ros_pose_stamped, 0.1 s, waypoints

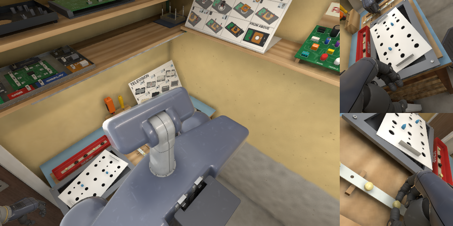R 515 -160 833, 0 0 -100, -1 100 0, 4, tips 18 33 106, 18 60 107, 7 44 67, -10 41 60, -21 40 54. L 417 390 960, -5 10 -99, -23 97 11, 23, tips 15 -28 125, 24 -66 125, 6 -66 125, -10 -40 66, -21 -39 59. Base. Camera -145 153 1828, 49 -49 -72, -71 -70 -1
right_pose: {position: {x: 0.5149, y: -0.1601, z: 0.8330}, orientation: {x: -0.006, y: 1.000, z: 0.001, w: 0.001}}
right_gripper: {position: 0.0041}
right_thumb: {thumb_x: 0.0177, thumb_y: 0.0326, thumb_z: 0.1058}
right_index: {index_x: 0.0182, index_y: 0.0595, index_z: 0.1072}
right_middle: {middle_x: 0.0067, middle_y: 0.0439, middle_z: 0.0667}
right_ring: {ring_x: -0.0101, ring_y: 0.0409, ring_z: 0.0595}
right_little: {little_x: -0.0211, little_y: 0.0398, little_z: 0.0537}
left_pose: {position: {x: 0.4172, y: 0.3897, z: 0.9598}, orientation: {x: 0.117, y: -0.992, z: -0.054, w: 0.017}}
left_gripper: {position: 0.0228}
left_thumb: {thumb_x: 0.0155, thumb_y: -0.0278, thumb_z: 0.1247}
left_index: {index_x: 0.0239, index_y: -0.0655, index_z: 0.1252}
left_middle: {middle_x: 0.0062, middle_y: -0.0657, middle_z: 0.1253}
left_ring: {ring_x: -0.0099, ring_y: -0.0402, ring_z: 0.0659}
left_little: {little_x: -0.0213, little_y: -0.0392, little_z: 0.0595}
base: {forward: 0.0000, left: 0.0000, turn_left: 0.000}

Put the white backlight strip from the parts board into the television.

right_pose: {position: {x: 0.5148, y: -0.1599, z: 0.8496}, orientation: {x: 0.000, y: 1.000, z: 0.000, w: -0.003}}
right_gripper: {position: 0.0014}
right_thumb: {thumb_x: 0.0176, thumb_y: 0.0335, thumb_z: 0.1050}
right_index: {index_x: 0.0189, index_y: 0.0556, index_z: 0.1048}
right_middle: {middle_x: 0.0066, middle_y: 0.0438, middle_z: 0.0671}
right_ring: {ring_x: -0.0104, ring_y: 0.0412, ring_z: 0.0594}
right_little: {little_x: -0.0206, little_y: 0.0398, little_z: 0.0534}
left_pose: {position: {x: 0.4169, y: 0.3897, z: 0.9600}, orientation: {x: 0.117, y: -0.992, z: -0.054, w: 0.016}}
left_gripper: {position: 0.0243}
left_thumb: {thumb_x: 0.0155, thumb_y: -0.0279, thumb_z: 0.1247}
left_index: {index_x: 0.0239, index_y: -0.0664, index_z: 0.1249}
left_ring: {ring_x: -0.0100, ring_y: -0.0406, ring_z: 0.0650}
left_little: {little_x: -0.0210, little_y: -0.0394, little_z: 0.0588}
base: {forward: 0.0000, left: -0.0004, turn_left: 0.000}
